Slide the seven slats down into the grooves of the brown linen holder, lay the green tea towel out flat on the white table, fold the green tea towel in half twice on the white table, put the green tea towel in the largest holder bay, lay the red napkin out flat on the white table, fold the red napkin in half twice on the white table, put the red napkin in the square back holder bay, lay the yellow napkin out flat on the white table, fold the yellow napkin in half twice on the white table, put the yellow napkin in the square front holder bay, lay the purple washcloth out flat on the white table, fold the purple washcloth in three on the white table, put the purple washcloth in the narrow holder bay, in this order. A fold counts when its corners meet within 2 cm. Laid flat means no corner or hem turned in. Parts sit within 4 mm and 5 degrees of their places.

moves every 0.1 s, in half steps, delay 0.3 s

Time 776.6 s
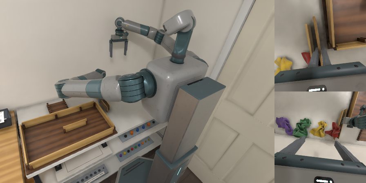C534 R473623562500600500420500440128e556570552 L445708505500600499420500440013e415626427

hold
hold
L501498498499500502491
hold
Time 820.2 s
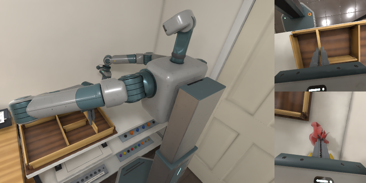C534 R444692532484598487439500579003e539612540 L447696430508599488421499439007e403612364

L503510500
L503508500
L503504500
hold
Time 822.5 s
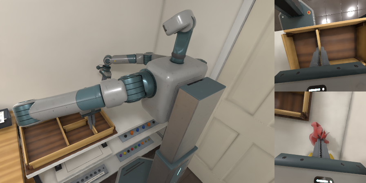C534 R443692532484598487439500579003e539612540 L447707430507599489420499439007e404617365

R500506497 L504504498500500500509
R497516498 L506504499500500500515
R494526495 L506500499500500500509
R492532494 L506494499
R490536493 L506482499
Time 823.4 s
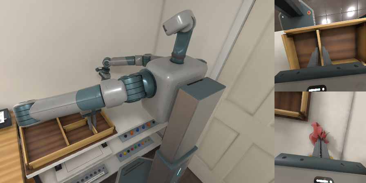C534 R442697531484598487439500579003e537615537 L447707430507599489420499439017e404617365

R489536494502500501505 L502422511503500502507
R492532494 L501414521506500505500
R495528496500500500517 L500406530510500507506
R497516498 L498400539512500507500
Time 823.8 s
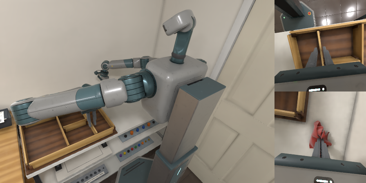C534 R439704530484598487439501579003e533619533 L447699430507599489420499439023e403613364

R500506497500500500515 L498398542512500507503
L501408538510500507500
R503498500502500501514 L503422532508500506500
L501450521
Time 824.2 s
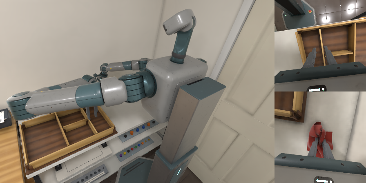C534 R438709530484598487439501579020e531621529 L447683435504600494420500439036e402607366

R503496500500500500511 L503474510503500502500
R506490499
R510480500
R519458505 L503498500
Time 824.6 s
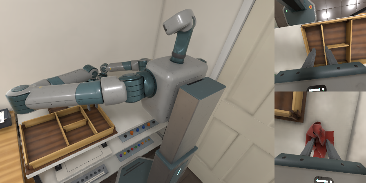C534 R437710530484598487439500579049e530621529 L446670441500600499421500439039e400603370

R527440511
R533426513
R536422512
R536418512
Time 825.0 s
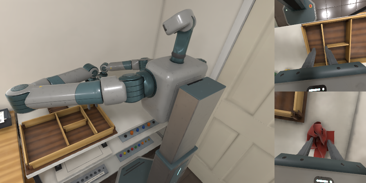C534 R438707530484598487439500579060e532620531 L446669441500600500421500439039e400602370

R534420511
R532428511
R528440509
R521460506
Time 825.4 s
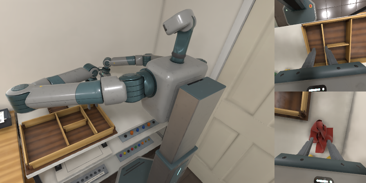C534 R444695532484598488439500579060e539613539 L446669441500600500421500439039e400602370

R512480501500500500500
hold
hold
hold
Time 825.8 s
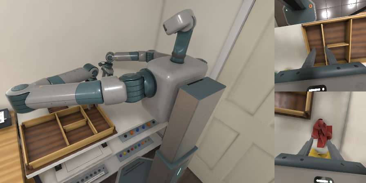C534 R448684534484598488439500579060e544608544 L446669441500600500421500439039e400602370

R503494500 L503494500
R503484500e495486496 L503484500e499482502
R503468500e495470496 L503468500e499466502
R503450500e497454498 L503452500e499450502
R506436499e496446499 L503436500e499444502
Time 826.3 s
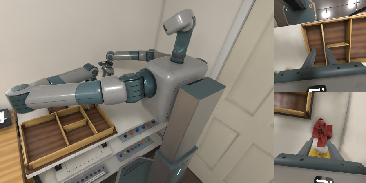C534 R448684534484598488439500579060e544607544 L446669441500600500421500439039e400602370

R506434499e496444499 L503434500e500444503
R503436500e495444496 L503436500e500444503
R503440500e495446496 L503440500e500444503
R501444498e495448496 L503444500e500446503
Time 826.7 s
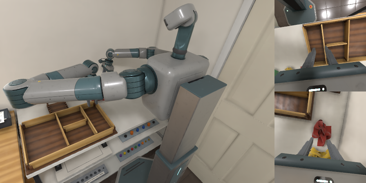C534 R448677534484598488439500579060e544600545 L446662441500600500421500439039e400595370

R503450500e495452496 L503448500e500450503
R503450500e495454496 L503450500e500452503
R503450500e495454496 L503450500e500454503
R504452498e495456496 L503452500e500456503
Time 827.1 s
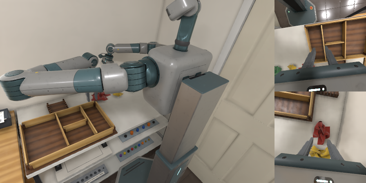C534 R448666534484598488439500579060e544591545 L446652441500600500421500439039e400585370

R504454498e495458496 L503454500e500456503
R503462500e495462494 L504462498e502460501
R503474500e495472494 L504474501e502470501
hold
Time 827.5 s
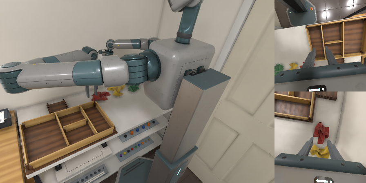C534 R448658534484598488439500579060e544582545 L446644441500600500421500439039e400577370

hold
hold
hold
L504496498
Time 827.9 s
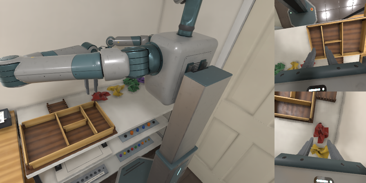C534 R448654534484598488439500579060e544577544 L446639441500600500421500439039e400572370

hold
R510496497
R519498495500498500500
R537500491501496498497 L503498500
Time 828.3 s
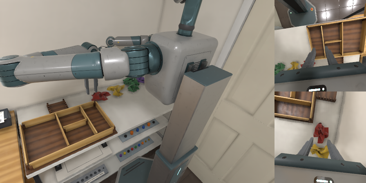C534 R448654534484598488439500579060e544577544 L446639441500600500421500439039e400572370

R561502483502492497507
R581504476506488495497
R596504473506486495500
R604504469505484494500
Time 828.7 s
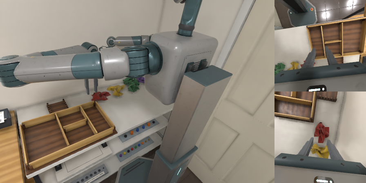C534 R450654534484598488439500579057e546577546 L446639441500600500421500439039e400572370

R607506469506484492500
R607506469506484492495
R606506470506484492500
R607506471506484492497
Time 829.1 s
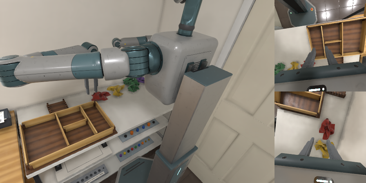C534 R465655530487599491433499574054e556576552 L446639441500600500421500439039e400572370

R606506470506484492500
R609506470506484492500
R609506470506484492500
R607504471506484492495
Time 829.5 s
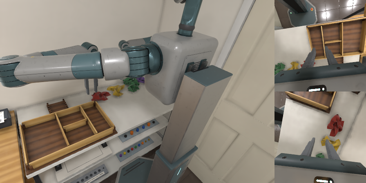C534 R480656526491599493427498568046e567576556 L446639441500600500421500439039e400572370

R602504472506484492500
R591504474503486492500
R570504478502490494500
R549502485501494496500
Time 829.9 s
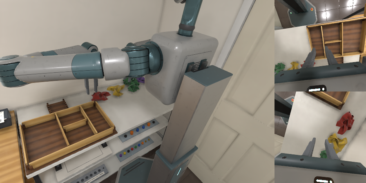C534 R500657520496600498420498560041e578575559 L446639441500600500421500439039e400572369

hold
R512500497501498498500
R506500499
hold
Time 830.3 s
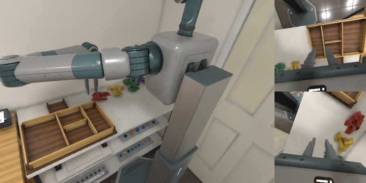C534 R512658517499600500417499555041e584575560 L446639441500600500421500439039e400572369

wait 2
R502500497497500500500
R502504491494500501500e498500499
R499510484492500501500
R497518478489502502500
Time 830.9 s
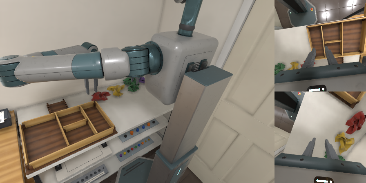C534 R514658517500600500416500554041e585575561 L446639441500600500421500439039e400572370

R496524469483502502500
R493528457476504505500
R490526444470506507500e514536495
R485524431464512508500e515538494
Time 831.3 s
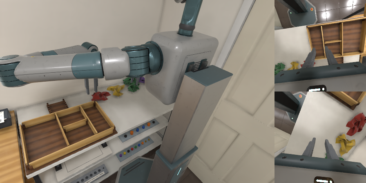C534 R513660515500600496416502554041e585576560 L446639441500600500421500439039e400572370

R480514417460516510500e516538492
R475502408453522512500e519540492
R468490400450526512500e522540491
R461476397445532513500e523542490
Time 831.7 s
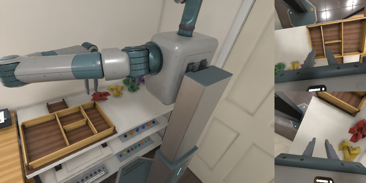C534 R511665506497598480418509556041e587582559 L446639441500600500421500439039e400572370

R452460398440538512500e524542488
R446448403436544511500e527544488
R438436413433548509500e529548485
R432426428431554508500e531550483
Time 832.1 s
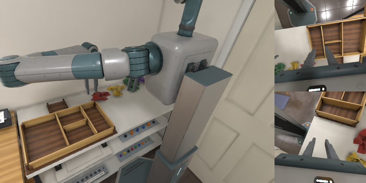C534 R506664490487588455425521563041e590588558 L446639441500600500421500439039e400572370

R426418446428558505500e535550481
R420414466426562504500e536552480
R416414494423568502500e538552476
R415418523423572499500e541554476
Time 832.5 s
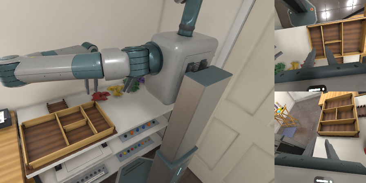C534 R496654475468566432442543569041e594595556 L446639441500600500421500439039e400572370

R417428552421576495500e543554473
R422444582420578492500e543556470
R432464609421582488500e545556467
R445488634422586483500
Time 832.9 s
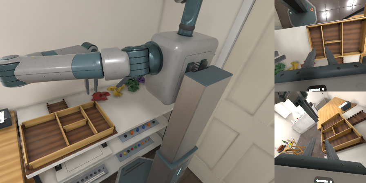C534 R482640472441535428468572562041e599603553 L446639441500600500421500439039e400572370

R459512652425588480500
R475530665423588479500
R489542673421588478500
R500546678420590479500
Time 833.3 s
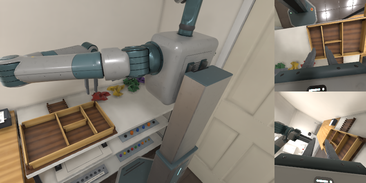C534 R469633488414513451496595531041e606611549 L446639441500600500421500439039e400572370

R511544677418590482500
R521542670417590487500
R534544660416588491500
R548552645416588494500e488536473
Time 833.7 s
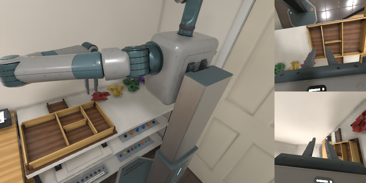C534 R465639516401513494514598483041e612617544 L446639441500600500421500439039e400572370

R563562626419586494500e485534476
R575568605422586493500e483532477
R588576585423584492500e485530476
R599578568425584493500e485528476
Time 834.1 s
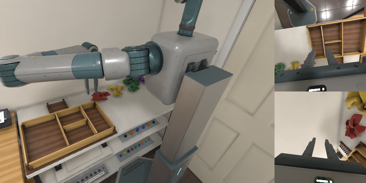C534 R469647544410527533499577436041e613623539 L446639441500600500421500439039e400572370

R612580555428584493500e488528476
R620578547428586493500e491526476
R628572540429588494500
R627564532431588495500
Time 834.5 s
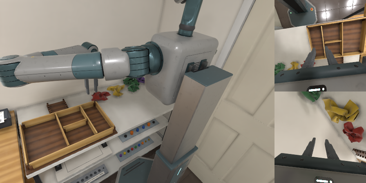C534 R482660560433551554465543416041e611628535 L446639441500600500421500439039e400572370

R624554522435582496500
R617546509441576495500
R608538497445570496500
R598532487449564494500e499518482
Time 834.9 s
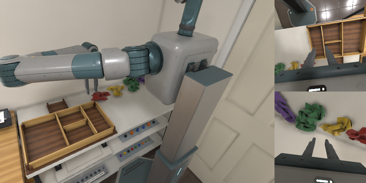C534 R500671567459573555432515428041e611632531 L446639441500600500421500439039e400572370

R590524481454558495500e496518482
R579518475458552493500
R571514473462546494500
R562508472465540493500
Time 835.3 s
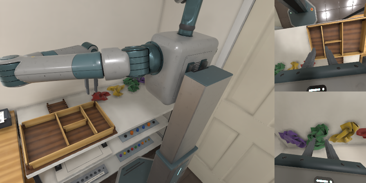C534 R521680569484592536406497466041e613635528 L446639441500600500421500439039e400572370

R553506473469534494500
R547502475474528495500
R537500478481522495500
R529500482485518496500
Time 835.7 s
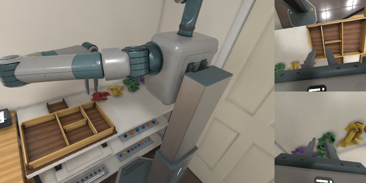C534 R533683564495599516400496495041e614638525 L446639441500600500421500439039e400572370

R521500486488512496500
R514500491491508498500
R508498496
hold
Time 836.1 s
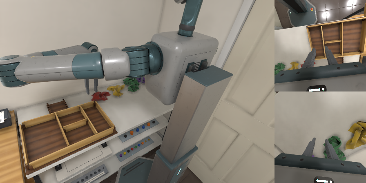C534 R540683561499600504400499510041e615638524 L446639441500600500421500439039e400572370

hold
R499502504500494500500
R494506511500488500503e497486518
R489512522500478500500e500472533
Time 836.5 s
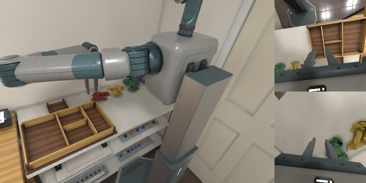C534 R541684560500600500401500513041e615639524 L446639441500600500421500439039e400572370

R484518531501470498494e497462543
R482522539502464501500e491462541
R480526543502460501492e482470534
R479528544502460501500
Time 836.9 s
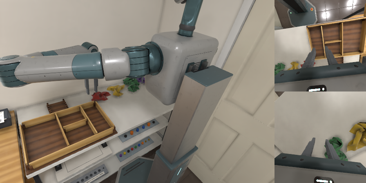C534 R540685561500600500400500507044e615637526 L446639441500600500421500439039e400572370

R478528546502458501500
R478526546500458500500
R479526544500458500500
R478526539502464501500
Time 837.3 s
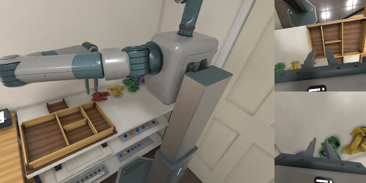C534 R537689568501600500401501485036e612631532 L446639441500600500421500439039e400572370

R480528533502470501503
R486532525502480501500
R490534520502488501495
R490536513
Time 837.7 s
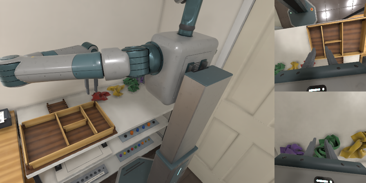C534 R533694576501600500407501462036e607628536 L446639441500600500421500439039e400572370

R493536510
R495528506
R499520504
R499510502
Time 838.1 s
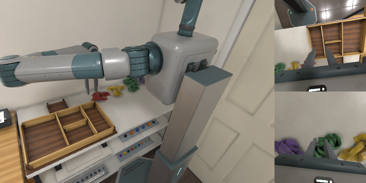C534 R530699580500600500411501454034e603628536 L446639441500600500421500439039e400572370

hold
R501500498500500500500
hold
hold
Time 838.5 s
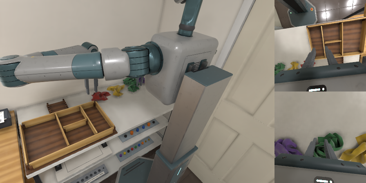C534 R529704581500600501411501454034e601629535 L446639441500600500421500439039e400572370

R500504500
R498512503
R496520505
R495524506
R498524506
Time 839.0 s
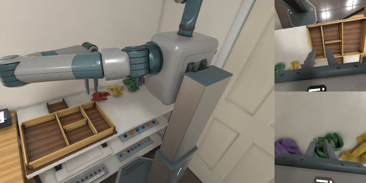C534 R529705581500600501411501454034e600629535 L446639441500600500421500439039e400572370

R499524504
R499522502
R500520500
R500520500
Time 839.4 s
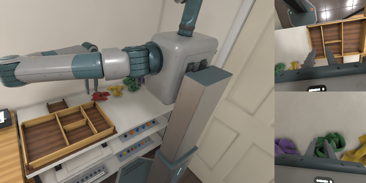C534 R528709582500600500411501454034e598629535 L446639441500600500421500439039e400572370

R503520500
R503518500
R503514500
R504512498
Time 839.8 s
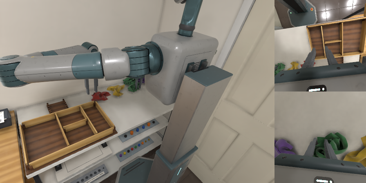C534 R528713583500600500411500454034e596630534 L446639441500600500421500439039e400572370

hold
hold
hold
R504510498500500497496
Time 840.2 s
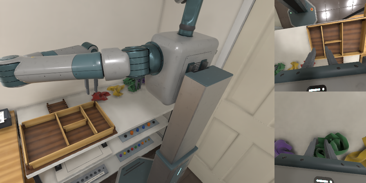C534 R528714583500600501411500454034e595630534 L446639441500600500421500439039e400572370

hold
R506510499500500497496
hold
R506510499501500498497
hold
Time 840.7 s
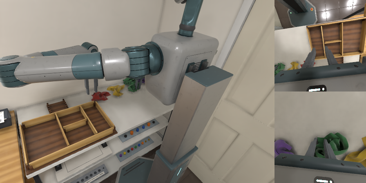C534 R527714583500600501411500454030e595630534 L446639441500600500421500439039e400572370

R508510499501500498497
hold
R508510499500500497496
hold
